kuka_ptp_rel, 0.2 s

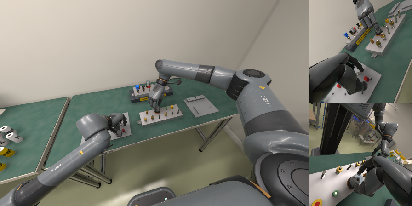R joints 77 55 -74 82 130 -83 -89, 550 -136 70, -3 1 -100, -60 80 3, 17, tips 16 23 124, 26 69 125, 6 44 75, -13 40 67. L joints 18 48 -43 137 21 -78 46, 466 84 42, 3 -2 -100, -93 38 -4, 17, tips 17 -23 124, 26 -70 125, 6 -43 75, -13 -40 66. Torso joints 607. Base. Head -14 45. Camera 130 -19 534, 69 -17 -71, -24 -97 0

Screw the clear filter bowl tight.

R: PTP_REL {A1 -0.26, A2 9.34, A3 -2.76, A4 11.64, A5 -1.15, A6 18.49, A7 19.66}
R: GRIP(0.5)
R: SET_thumb({thumb_x 1.2, thumb_y 9.5, thumb_z -1.7})
R: SET_index({index_x -1.0, index_y -9.3, index_z -3.0})
R: SET_middle({middle_x 0.0, middle_y -0.1, middle_z -2.2})
R: SET_ring({ring_x 0.0, ring_y -0.1, ring_z -2.9})
L: PTP_REL {A1 0.04, A2 0.09, A3 0.21, A4 0.12, A5 0.26, A6 -0.08, A7 -0.04}
L: GRIP(17.1)
SET_torso({t1 -1.4})
